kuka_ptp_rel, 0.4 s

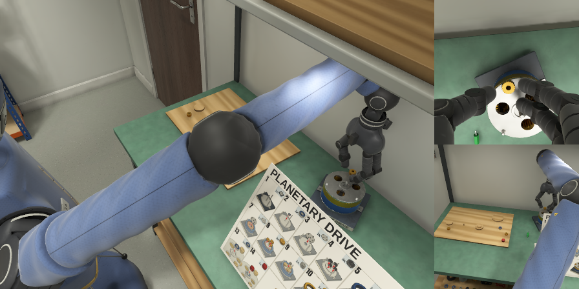R joints 134 22 -147 63 -77 51 -149, 928 -396 116, 1 0 -100, -8 -100 0, 28, tips 0 -26 176, 15 25 178, -15 24 178. Torso joints 341. Base. Camera 293 -747 844, 34 62 -71, 87 -49 -2

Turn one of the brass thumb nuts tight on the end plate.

PTP_REL {A1 -0.06, A2 0.42, A3 0.54, A4 0.00, A5 -0.55, A6 -0.41, A7 -15.98}
GRIP(27.8)
